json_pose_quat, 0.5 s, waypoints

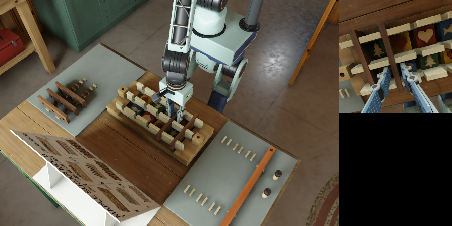R 420 125 81, -1 0 -100, 0 -100 0, 26. Base. Camera 935 483 999, -46 -34 -82, -61 79 1
{"arm": {"position": [0.420, 0.125, 0.081], "rotation": [0.002, -1.000, -0.001, 0.004], "gripper": 0.026}, "base": [0.000, 0.000, 0.000]}

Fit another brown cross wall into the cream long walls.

{"arm": {"position": [0.423, 0.119, 0.110], "rotation": [-0.001, -1.000, 0.000, 0.002]}}
